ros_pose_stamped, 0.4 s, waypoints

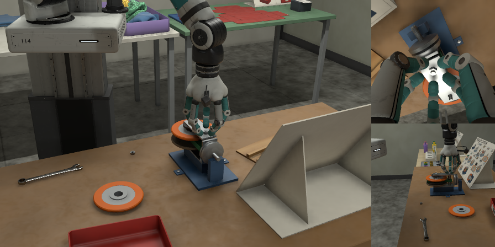R 405 468 135, 0 0 -100, -86 -51 -1, 32, tips 0 -24 146, 24 -8 147, 14 20 147, -14 20 146, -23 -8 147. Camera 1439 381 664, -89 3 -45, 3 100 1
pose: {position: {x: 0.4046, y: 0.4675, z: 0.1353}, orientation: {x: -0.868, y: 0.497, z: -0.001, w: 0.002}}
gripper: {position: 0.0325}
thumb: {thumb_x: 0.0000, thumb_y: -0.0243, thumb_z: 0.1464}
index: {index_x: 0.0235, index_y: -0.0075, index_z: 0.1470}
middle: {middle_x: 0.0142, middle_y: 0.0196, middle_z: 0.1467}
ring: {ring_x: -0.0139, ring_y: 0.0199, ring_z: 0.1463}
little: {little_x: -0.0232, little_y: -0.0075, little_z: 0.1467}

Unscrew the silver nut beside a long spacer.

pose: {position: {x: 0.4061, y: 0.4666, z: 0.1328}, orientation: {x: -0.645, y: 0.764, z: -0.001, w: 0.001}}
thumb: {thumb_x: 0.0000, thumb_y: -0.0239, thumb_z: 0.1464}
index: {index_x: 0.0228, index_y: -0.0074, index_z: 0.1468}
middle: {middle_x: 0.0140, middle_y: 0.0190, middle_z: 0.1464}
ring: {ring_x: -0.0137, ring_y: 0.0192, ring_z: 0.1462}
little: {little_x: -0.0225, little_y: -0.0074, little_z: 0.1465}
